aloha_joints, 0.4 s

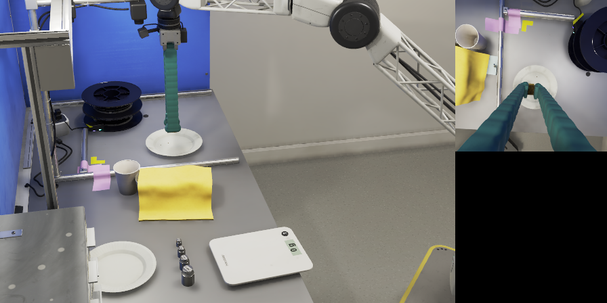R joints -20 47 44 0 89 -21, 1062 368 95, 0 0 -100, 66 -75 0, 16. Torso joints 155. Camera 22 1717 1005, 45 -73 -51, -84 -54 2
[-0.353, 0.828, 0.764, -0.003, 1.550, -0.374, 0.09, 0.155]

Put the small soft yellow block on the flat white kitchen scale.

[-0.363, 0.796, 0.798, -0.003, 1.549, -0.364, 0.08, 0.155]
